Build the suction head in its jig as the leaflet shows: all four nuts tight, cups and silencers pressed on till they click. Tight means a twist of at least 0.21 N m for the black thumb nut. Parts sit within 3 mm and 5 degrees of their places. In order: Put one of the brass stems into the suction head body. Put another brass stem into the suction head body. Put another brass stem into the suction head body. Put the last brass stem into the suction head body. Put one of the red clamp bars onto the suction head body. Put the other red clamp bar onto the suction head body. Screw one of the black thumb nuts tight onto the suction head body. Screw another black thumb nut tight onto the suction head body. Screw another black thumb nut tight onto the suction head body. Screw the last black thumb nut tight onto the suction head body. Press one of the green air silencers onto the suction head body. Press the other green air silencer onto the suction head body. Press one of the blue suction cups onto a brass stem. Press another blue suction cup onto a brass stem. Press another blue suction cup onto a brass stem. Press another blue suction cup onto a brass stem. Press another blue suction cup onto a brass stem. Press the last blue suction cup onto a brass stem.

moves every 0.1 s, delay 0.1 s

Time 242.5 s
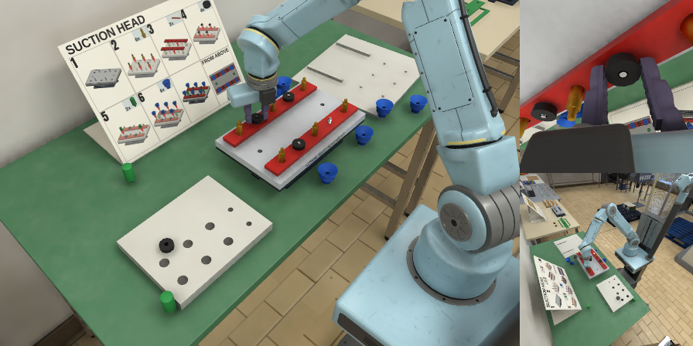C547 R499670448500600499406500467029e559570421

R499500494500552500500e487492482
R498500494500554500500
R496500495500553500500
R495500495500554500500
R494500496500555500500
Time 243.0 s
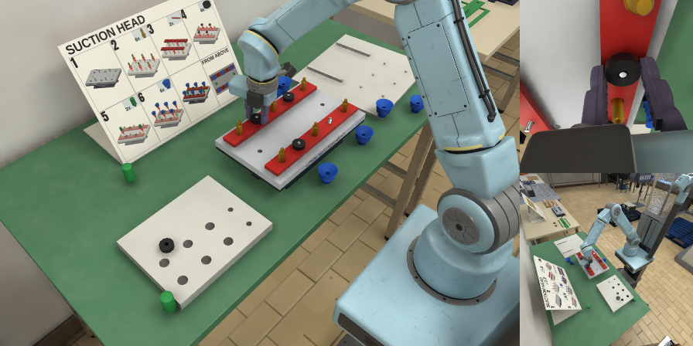C547 R499670445500600499418500557029e553566413

R493500498500555500500
R492500499500553500500
R492500501500554500500
R492500502500554500500
R493500504500554500500
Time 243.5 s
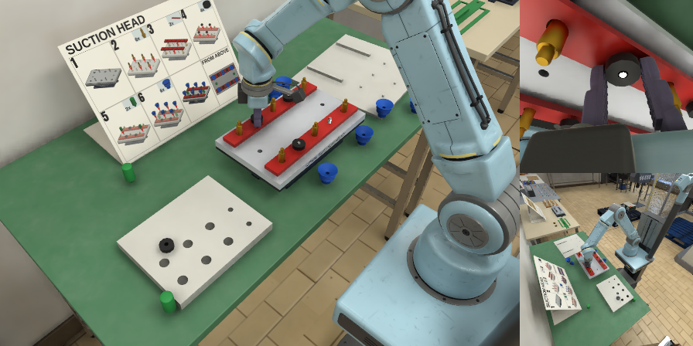C547 R496670444499600500507500600029e545566405

R494500505500554500500
R495500506499553500500
R496500507499553500500
R497500508500554500500
R499501508500554500500
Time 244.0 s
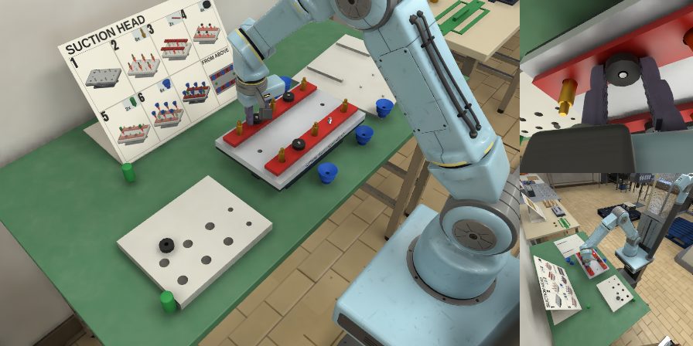C547 R493670445500600500584500555029e537568398

R500501509499555500500
R502501508499554500500e483509488
R504501508500554500500
R505501507500554499500
R506501506500554499500
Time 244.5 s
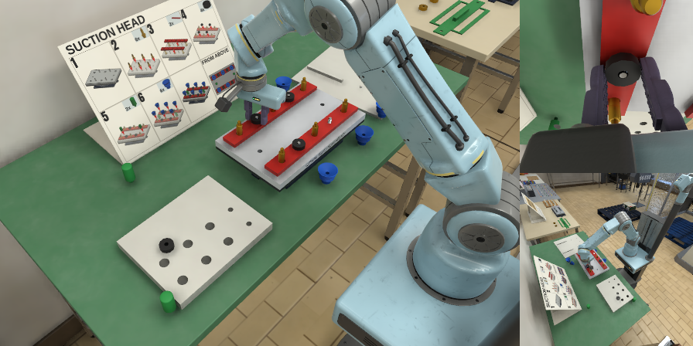C547 R493670449499600500590501457029e528572392

R507501504499554499500
R508501503499555499500
R508501501499554499500
R508501500499554499500
R508502499498549499500
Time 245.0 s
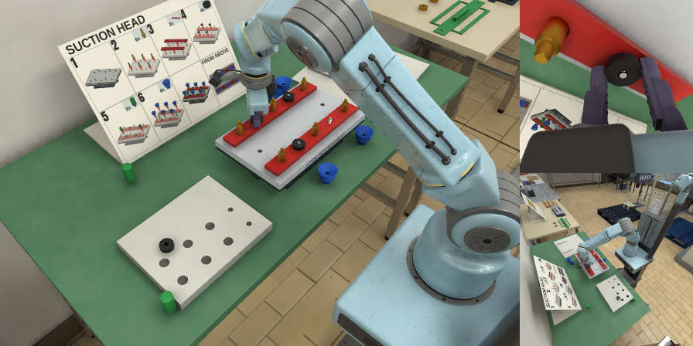C547 R496670451500600501510501400029e520576385

R506502498498539499500
R504501498499526499500
R502501499500512500500
hold
hold
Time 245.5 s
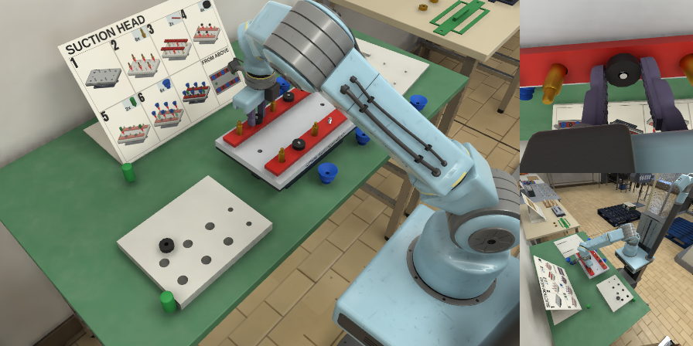C547 R498670450500600500443500418029e515581380

R502501499499513500500
R503501498499523499500
R501501499500517499500
hold
hold
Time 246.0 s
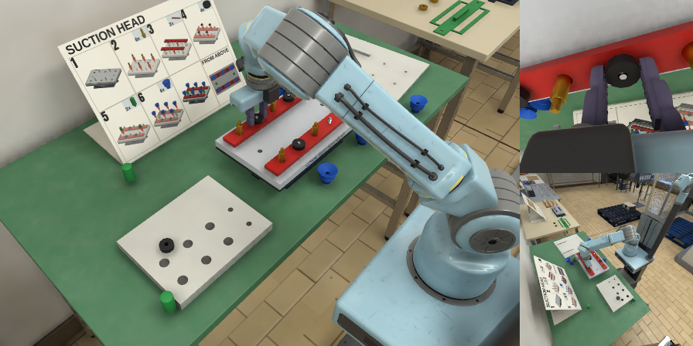C547 R499670450500600499427500431028e513583378

R501501499500512500500
R502501498500523500500
R502501499500517500500
hold
hold
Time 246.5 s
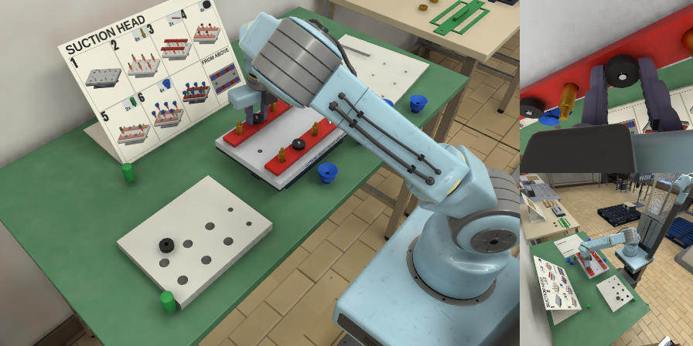C547 R499670449500600500414500449027e511585376

R501501499500514500500
R502501498500524500500
R502501499500518499500
hold
R501501500499504500500
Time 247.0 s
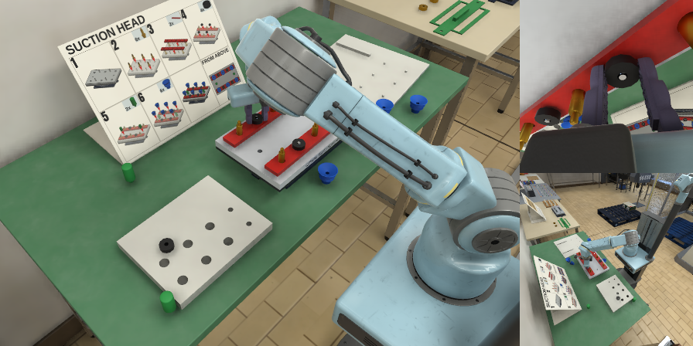C547 R500670448500600500406500467027e509587374

hold
hold
R501501501500502500515
R501501500500502500511
hold
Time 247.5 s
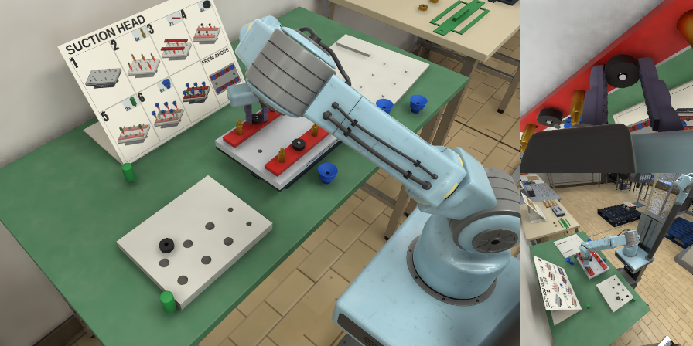C547 R500670448500600500405500469030e509587374

hold
hold
hold
hold
R501495500500500500505
R502489501500500500503
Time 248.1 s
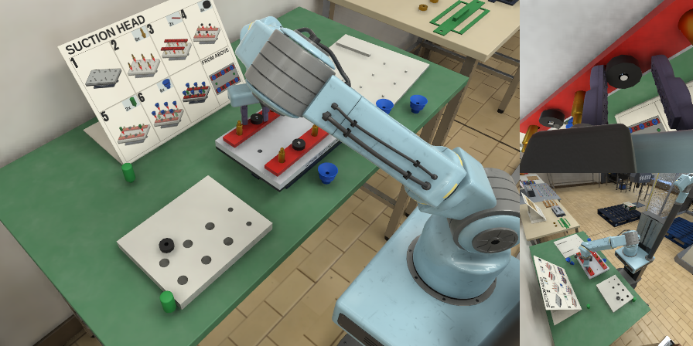C547 R500670448500600499404500471038e509587374

R502480501
R500475499500497500500
R495477489500480500500
R488484478500461500500
R481491467501453500500
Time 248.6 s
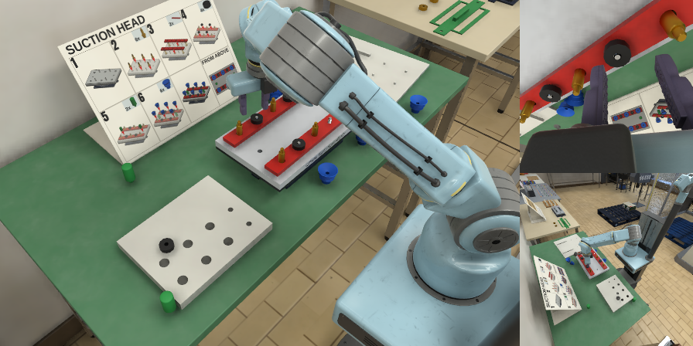C547 R499660445500600499413500451041e514580372

R476497460501453500500
R474500457500453500500
R474500457500451500500
R474499457500450501500
R475499457500451500500
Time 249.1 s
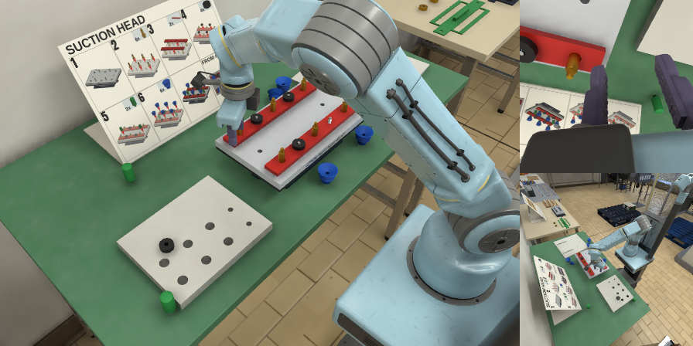C547 R486658423500600500487500401041e523570362

R475500458500451500500
R474500457500451500504
R475499457500451500500
R475500457500451500500
R474500457499450500497
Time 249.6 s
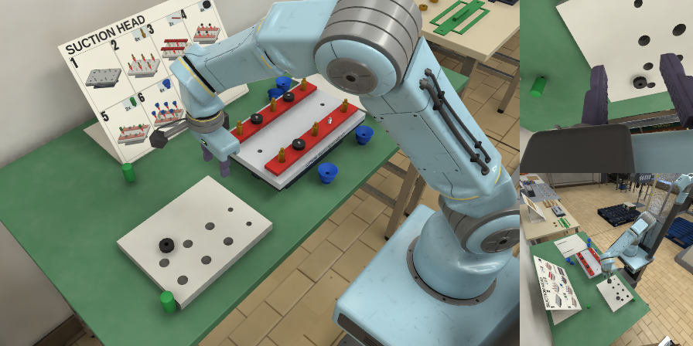C547 R474658402500600501565500424045e529565358

R475500458499451500500
R475500458500450501500
R475500458500450501500
R476503460500450500500
R479508464500451500500
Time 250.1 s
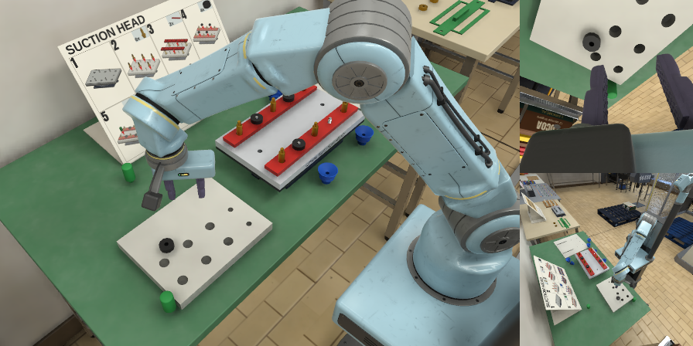C547 R460658378500600500600500510042e527566356

R484518472500451501500
R489528482500450501500
R494538491500450500500
R497543497500453500500
R499539499500466501500
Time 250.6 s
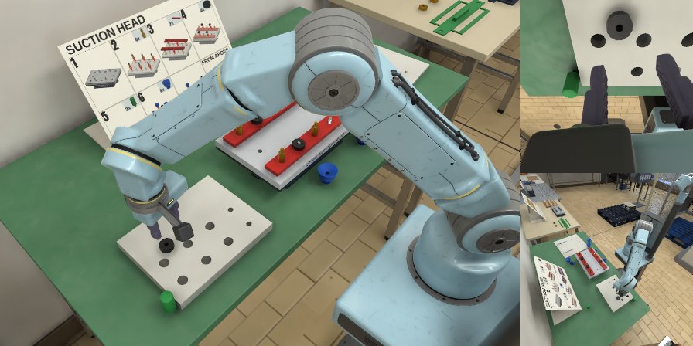C547 R452673365500600500543500590042e520573359

R500529500500481501500
R501515500500492500500
hold
hold
R500500500
R500502501500500500503
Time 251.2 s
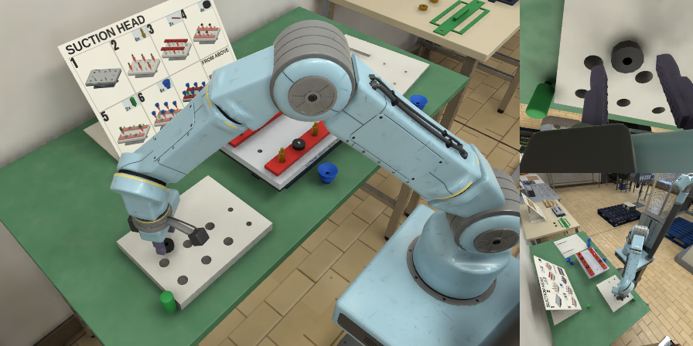C547 R452683365500600500517500599042e515579363

R500505502
R501509502500500500496
R501510502
R500509502
hold
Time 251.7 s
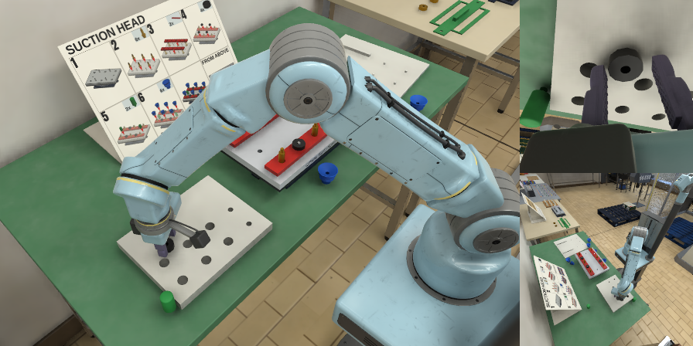C547 R452686365500600500517500599038e513580363

hold
R500500500501500500462
hold
R500500500500500500500
hold
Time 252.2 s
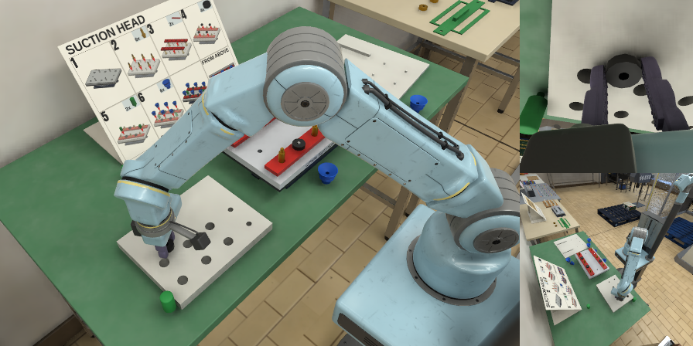C547 R452688366500600500517500598029e513581363

hold
hold
R500498500
R500488500
R500476500500498500500
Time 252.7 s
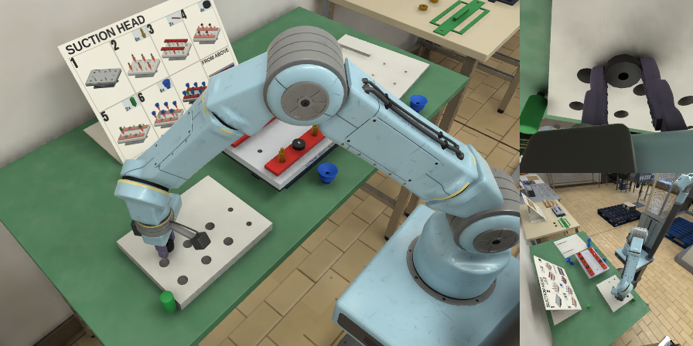C547 R452688366500600500517500598029e513581363

R500461500500492500500
R501452501500487500500
R504449504500484500500
R509453507500482500500e524478505
R519466517500481500500e526478509
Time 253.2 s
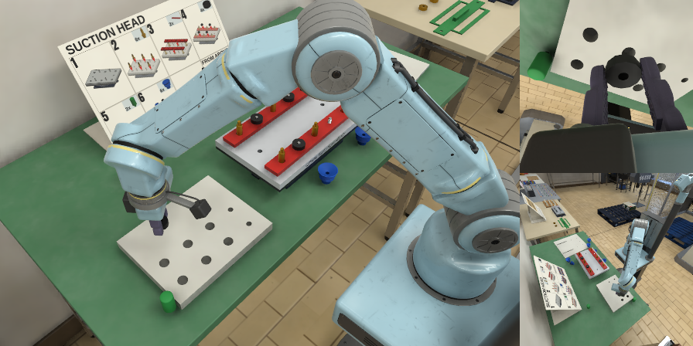C547 R453666366499600500500500600029e522571365

R530480526500481500500
R537491533500482499500
R541498535500483499500
R542501536500483500500
R542500537500483500500
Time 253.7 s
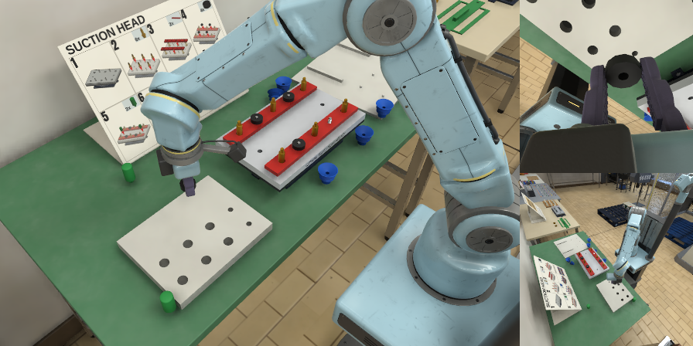C547 R469656381500600500466500594029e537560373

R542499536500483500500
R542500537500483500500
R542500536500483500500
R542500537500482499500
R542500537500482499500
